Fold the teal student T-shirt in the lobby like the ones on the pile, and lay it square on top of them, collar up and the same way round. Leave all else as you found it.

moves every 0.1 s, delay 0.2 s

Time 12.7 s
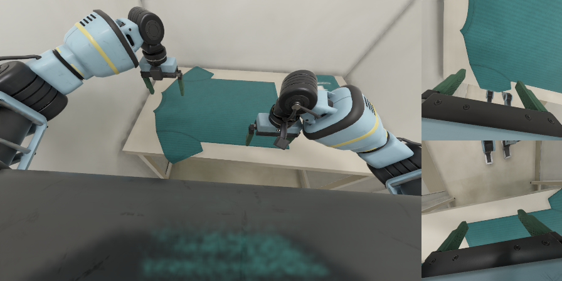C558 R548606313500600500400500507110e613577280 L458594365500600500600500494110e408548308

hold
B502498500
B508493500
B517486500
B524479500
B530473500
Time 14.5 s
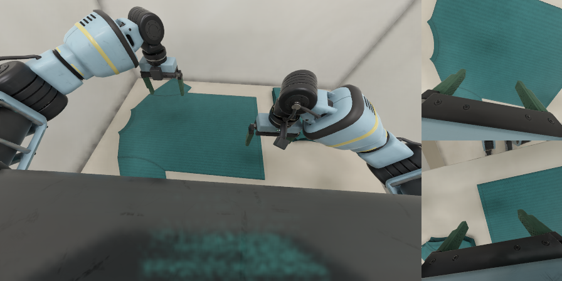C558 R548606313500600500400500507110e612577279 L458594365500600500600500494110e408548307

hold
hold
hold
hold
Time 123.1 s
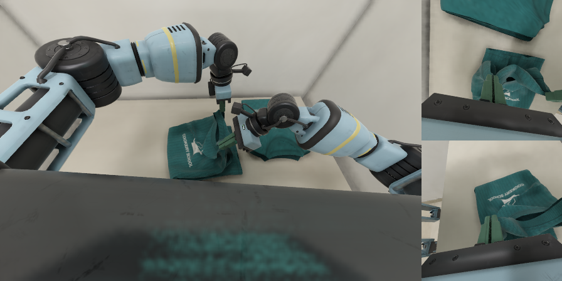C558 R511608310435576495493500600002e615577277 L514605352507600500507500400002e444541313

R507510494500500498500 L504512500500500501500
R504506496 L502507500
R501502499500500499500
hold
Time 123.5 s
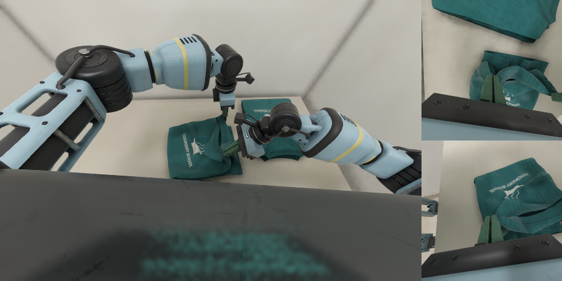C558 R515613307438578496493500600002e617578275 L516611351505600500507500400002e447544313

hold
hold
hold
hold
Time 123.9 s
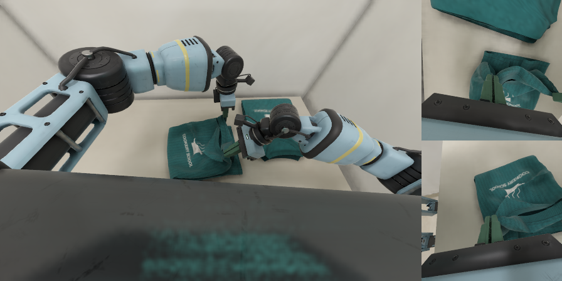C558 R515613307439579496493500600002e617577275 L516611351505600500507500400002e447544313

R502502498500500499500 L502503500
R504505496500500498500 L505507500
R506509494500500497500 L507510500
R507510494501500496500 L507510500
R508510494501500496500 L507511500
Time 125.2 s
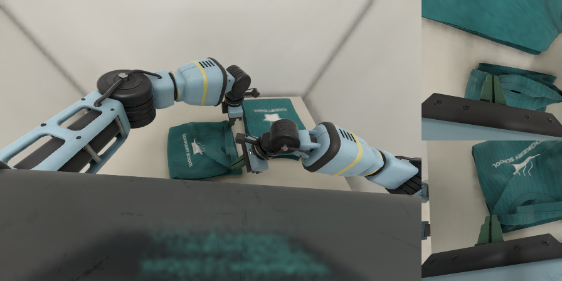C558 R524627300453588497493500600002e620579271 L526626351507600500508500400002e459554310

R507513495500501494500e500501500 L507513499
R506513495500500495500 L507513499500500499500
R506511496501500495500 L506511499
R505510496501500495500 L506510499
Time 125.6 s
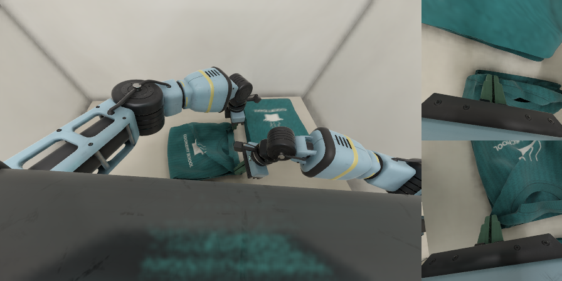C558 R527633297461592497493500600002e620579271 L529632351508600500508500400002e463558308

R504508497500500496500 L505508499
hold
L501501500
R500500500
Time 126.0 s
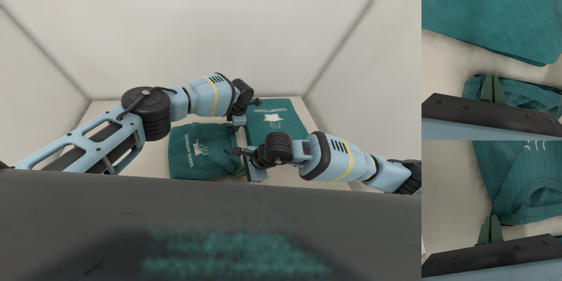C558 R528636296466594498493500600002e619580271 L531635350508600500508500400002e466561306

hold
hold
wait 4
R500501500500500500515 L500502501500500500515
R500502500500500500520 L500503501500500500520
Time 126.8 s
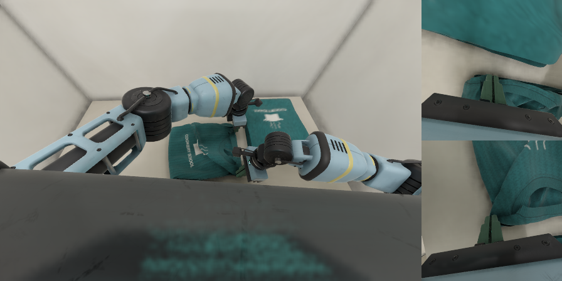C558 R528636296466594498493500600002e619580271 L531635350508600501508500400002e466561306

R500503500 L500503501
R501502500500500500511 L501503503500500499521
R502501500 L501503503
R502500500500500500503 L501501503500500500504
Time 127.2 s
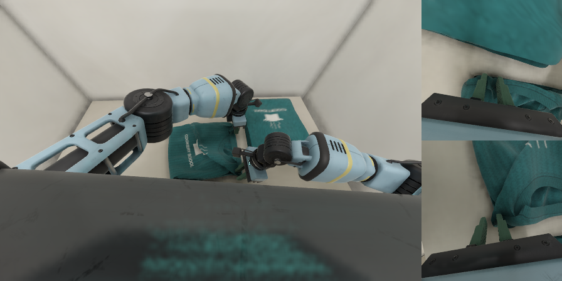C558 R529637296466594498493500600033e619580271 L531637351509600500508500400035e468562306

R503499500 L502499502
R503497501 L503498501
R503493501 L503493500
R503488501 L503486500
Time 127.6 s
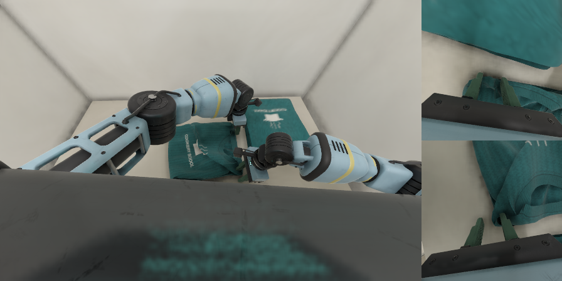C558 R530637296466594498493500600036e620580270 L532637352509600500507500400039e470562305

R503484500 L502482501
R503482500 L501482500e496486505
R504482501501498497500 L498482498500498500500
R505483503502495494500 L494481497500496500500
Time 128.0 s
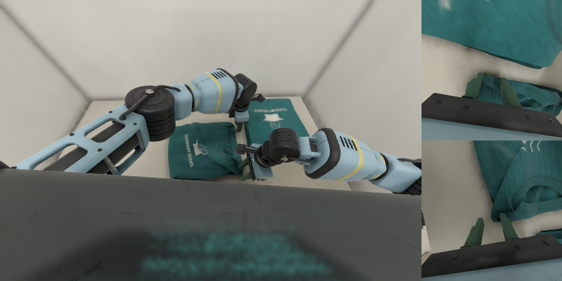C558 R531630297466594498493500600036e622577270 L533630352509600500508500400039e469557306

R504484506502493492500 L486482496499494500500
R504484509502493491500 L478483494499492500500
R504485511502493491500 L474484493499492500500
R504487512502492491500 L472486492499492500500
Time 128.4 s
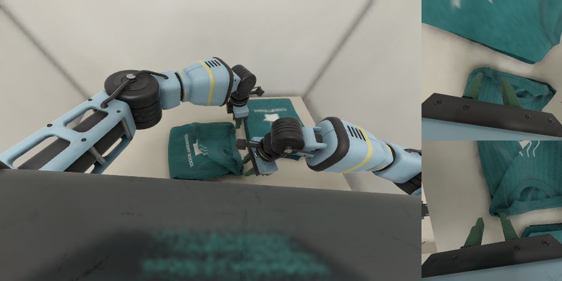C558 R533623299477597498484498599036e619572276 L527622350508600501517500401039e458551311

R504488510502490492500 L472490491498491500500e465489506
R504489509502489494500 L473492492498489500500e468489504
R504491508501489495500 L474494492499489500500e471492502
R504491508501489495500 L475494493499489500500e472493500
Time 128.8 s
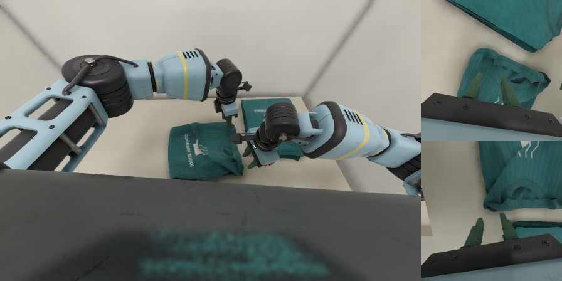C558 R535617303488599499470497595036e615567282 L515616346509600501531498405039e442546313

R503492507501489495500 L476495493498489500500
R503495506501490496500 L476497493498490500500
R503495506501491497500 L478497494499491500500
R503496505501492497500 L481498495499492500500
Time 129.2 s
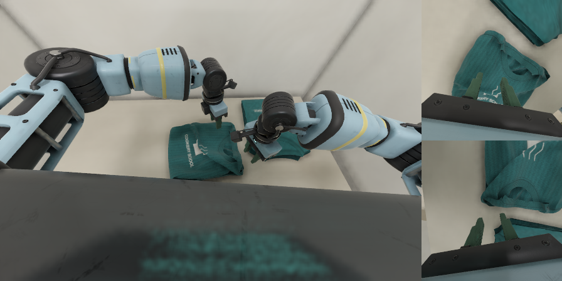C558 R537614307495600499454498589036e613564285 L504615343509600501546496411039e430544313

R503498504501493497500 L483499495499493500500
R502499504501494498500 L485500496499494500500
L491500498
R500499500500499499500
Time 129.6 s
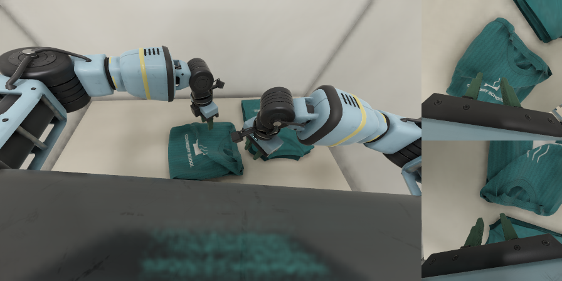C558 R538613309499600500444499583036e612562287 L496614341509600501556495417039e422543312

hold
R500500500
R500501501500501500505 L499500499500499500500
R500501503500502500500 L491499496500496500500
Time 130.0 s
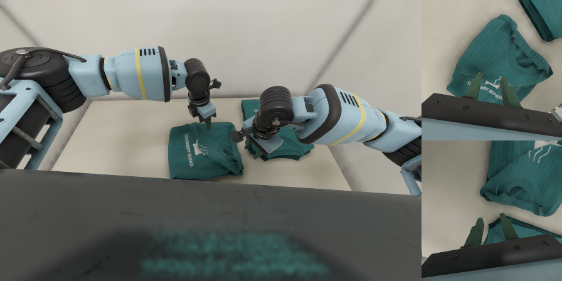C558 R538612309500600500444500583036e611562287 L496614341509600500556495417039e421543312

R499501505499503500505 L483498493500493500500
R498502506499504500500 L477498490499491500500e477494494
R498503507499505500507 L474499487498489500500e475493492
R498503507499505500500 L473498484498487500500
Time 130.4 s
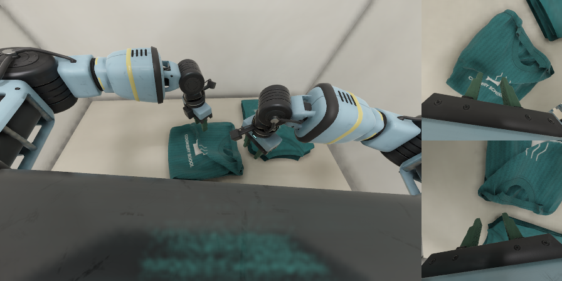C558 R537613311500600499447501585046e611563288 L489613338509600501564495423039e414542310

R498503508499506500508 L472498483499486500500
R497504508499506500500 L473499480499485500500
R496504508499506500509 L475499479498484500500
R495505508499507499500 L480500477498484500500
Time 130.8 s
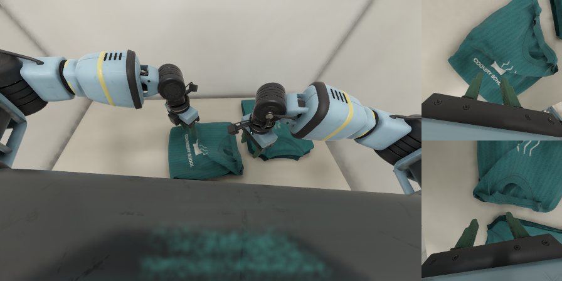C558 R536615314500600498455502589061e608564289 L477613331509600501578494438039e401541305

R494506509499508499509 L485501476498484500505
R493506509499508500500 L491501474498483500500
R493506509499507500508 L494501473498483500503e490498494
R491507509499507500500 L496502473498483500500
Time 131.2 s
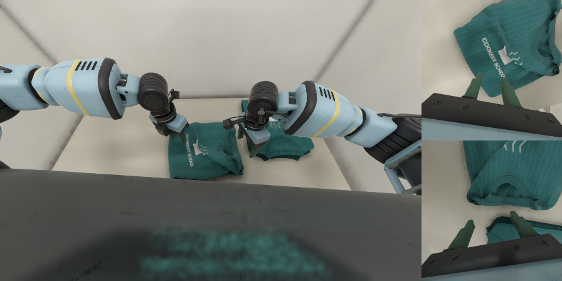C558 R534617318500600496466504594079e605565291 L470613320509600501592492461044e393541300

R487508508498508499507 L497502472498484500500
R484508508498508499500 L498502472498485500500
R483509508499508499508 L499503473498485500500
R484509507499508499500 L500503474499487500500
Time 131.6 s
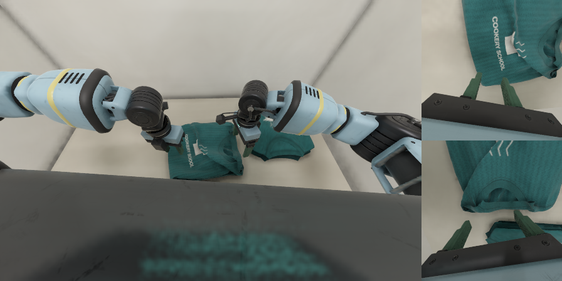C558 R528620322501600493477507597095e598567294 L469613307509600500598491484043e389541298

R485509505499508500507 L500503475499489500503
R487509504499507500500 L501503478499490500500e502501501
R490510503499506500500 L501502482499491500500
R493511502499504500500 L501501490
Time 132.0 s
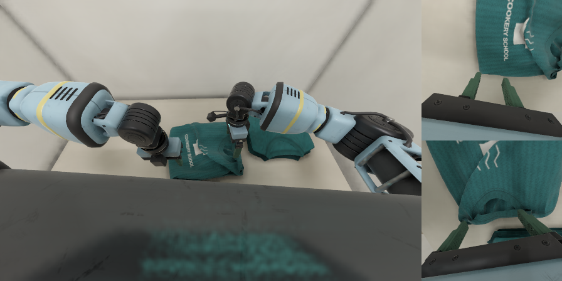C558 R522624324501600491489509599110e591569296 L469615297509600501600491503046e389543298

R495512501500502500500
R497512501
R498512500
R498512500
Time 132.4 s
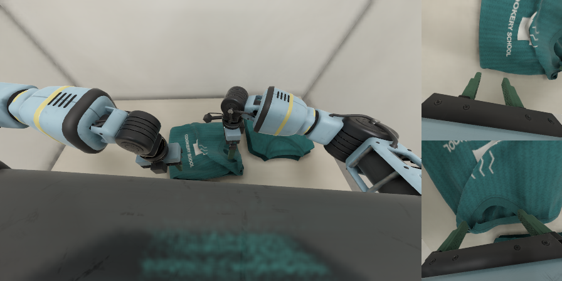C558 R519630325500599490493510599110e588572296 L469615294509600501599491507046e389543298

R498512500
R498510500
R499508500
R500505500
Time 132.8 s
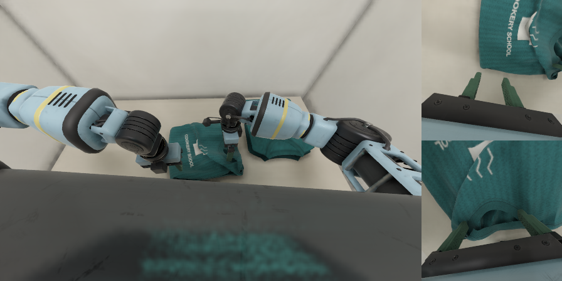C558 R518635325500599490493510599110e586574295 L469615294509600501599491507046e389543298

hold
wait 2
R503501500
R507501501
R510501502
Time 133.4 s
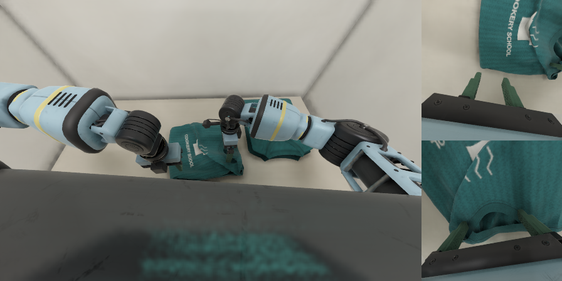C558 R518636325500600490493510599110e587575295 L469615294509600501599491507046e389543298

R511501502
R512501501
R513500501
R514500501
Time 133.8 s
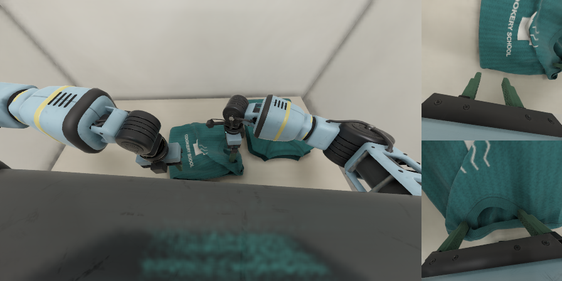C558 R523636325500600490493510599110e590574294 L469615294509600501599491507046e389543298

R515501501
R514501501
R514501501
R513500501
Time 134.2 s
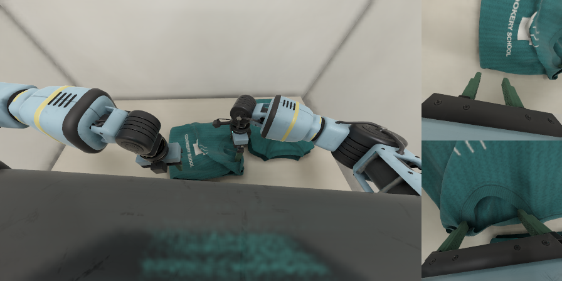C558 R529637326500600490493510599110e595574292 L469615294509600501599491507046e389543298

R512500501
R510500501
R508501501
R504501501
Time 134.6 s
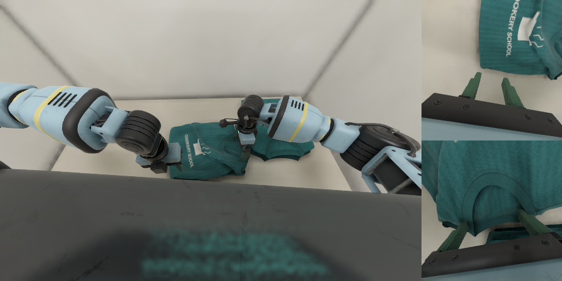C558 R535637326500600490493510599110e599573290 L469615294509600501599491507046e389543298

hold
hold
hold
hold
hold
